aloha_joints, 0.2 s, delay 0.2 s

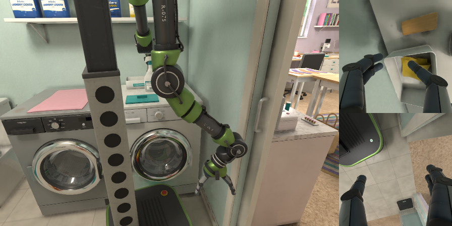R joints 21 -6 57 0 -86 0, 254 -286 671, 7 -3 -100, 94 -34 8, 126, tips 0 -75 146, 12 74 147, -12 74 147. L joints 72 29 67 -8 -114 -16, 253 767 973, 15 32 -94, -52 -78 -34, 53, tips 0 36 146, 12 -35 147, -12 -35 147. Torso joints 777. Base. Camera -101 -761 1282, 29 87 -41, 95 -33 -2
[1.249, 0.506, 1.162, -0.139, -1.990, -0.273, 0.42, 0.000, 0.036, 0.146, 0.012, -0.035, 0.147, -0.012, -0.035, 0.147, 0.358, -0.105, 0.989, -0.007, -1.505, -0.005, 1.00, 0.000, -0.075, 0.146, 0.012, 0.074, 0.147, -0.012, 0.074, 0.147, 0.777, 0.000, 0.000, 0.000]

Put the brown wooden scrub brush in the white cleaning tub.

[1.174, 0.514, 1.141, -0.323, -1.978, -0.542, 0.43, 0.000, 0.036, 0.146, 0.012, -0.035, 0.147, -0.012, -0.035, 0.147, 0.358, -0.105, 0.989, -0.007, -1.505, -0.005, 1.00, 0.000, -0.075, 0.146, 0.012, 0.074, 0.147, -0.012, 0.074, 0.147, 0.777, 0.000, 0.000, 0.000]
